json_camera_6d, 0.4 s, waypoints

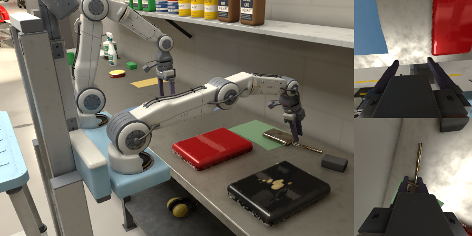R 492 71 1314, 36 77 53, -62 63 -48, 25. L -42 -73 1368, 5 91 40, 52 32 -79, 80. Camera 1550, -5 -91 -40
{"right": {"position": [0.492, 0.071, 1.314], "rotation": [0.699, 0.151, -0.699, -0.615, 0.625, -0.480], "gripper": 0.025}, "left": {"position": [-0.042, -0.073, 1.368], "rotation": [0.852, -0.248, 0.462, 0.522, 0.320, -0.791], "gripper": 0.080}}

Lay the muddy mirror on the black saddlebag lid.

{"right": {"position": [0.488, 0.102, 1.339], "rotation": [0.699, 0.151, -0.699, -0.610, 0.636, -0.472], "gripper": 0.025}, "left": {"position": [-0.042, -0.073, 1.368], "rotation": [0.852, -0.247, 0.462, 0.521, 0.320, -0.791], "gripper": 0.080}}
